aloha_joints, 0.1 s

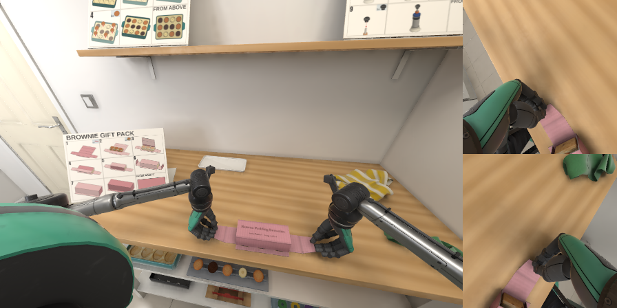R joints 58 29 -68 92 58 -97 125, 462 -62 27, -20 50 -84, 29 -79 -54, 0, tips 14 41 125, 22 48 125, 4 55 127, -12 47 122, -28 49 109. L joints 19 67 -34 126 61 -94 155, 349 255 28, 18 -51 -84, 28 -79 54, 0, tips 15 -44 123, 22 -56 127, 4 -49 125, -13 -47 122, -27 -49 109. Torso joints 336. Base. Head 28 30. Camera 99 42 535, 74 41 -53, 47 -88 -2
[0.324, 1.165, -0.595, 2.195, 1.060, -1.649, 2.706, 0.00, 0.015, -0.044, 0.123, 0.022, -0.056, 0.127, 0.004, -0.049, 0.125, -0.013, -0.047, 0.122, -0.027, -0.049, 0.109, 1.021, 0.513, -1.190, 1.611, 1.005, -1.692, 2.183, 0.00, 0.014, 0.041, 0.125, 0.022, 0.048, 0.125, 0.004, 0.055, 0.127, -0.012, 0.047, 0.122, -0.028, 0.049, 0.109, 0.336, 0.000, 0.000, 0.000, 0.488, 0.525]

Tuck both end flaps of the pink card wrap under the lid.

[0.327, 1.169, -0.576, 2.203, 1.092, -1.643, 2.706, 0.00, 0.016, -0.048, 0.122, 0.021, -0.048, 0.124, 0.004, -0.048, 0.124, -0.013, -0.047, 0.122, -0.027, -0.049, 0.109, 1.020, 0.513, -1.173, 1.624, 1.025, -1.694, 2.188, 0.01, 0.016, 0.051, 0.122, 0.021, 0.044, 0.123, 0.004, 0.049, 0.124, -0.012, 0.047, 0.122, -0.028, 0.049, 0.109, 0.336, 0.000, 0.000, 0.000, 0.486, 0.524]
